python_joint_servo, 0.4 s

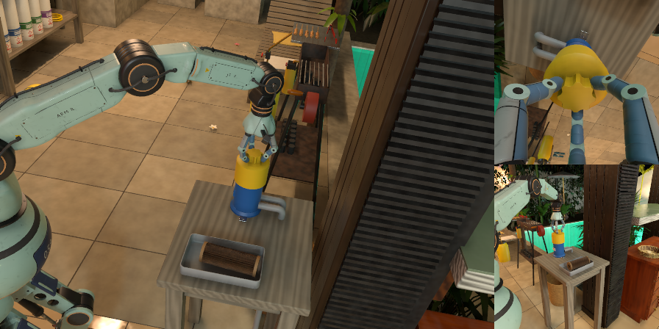R joints -17 50 48 -2 73 -134, 622 194 210, 0 0 -100, -88 47 0, 42, tips 0 -29 146, 25 14 146, -25 16 146. Torso joints 254. Camera 343 -849 953, 20 79 -59, 98 -15 12
arm.servo_j([-0.297, 0.865, 0.843, -0.043, 1.282, -2.343])
arm.gripper.move(0.042)
arm.move_thumb(0.000, -0.029, 0.146)
arm.move_index(0.025, 0.014, 0.146)
arm.move_middle(-0.025, 0.016, 0.146)
torso.move(0.254)

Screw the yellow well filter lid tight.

arm.servo_j([-0.298, 0.862, 0.848, -0.047, 1.277, -1.451])
arm.gripper.move(0.028)
arm.move_thumb(0.000, 0.000, 0.132)
arm.move_index(-0.009, -0.005, 0.124)
arm.move_middle(0.008, -0.005, 0.124)
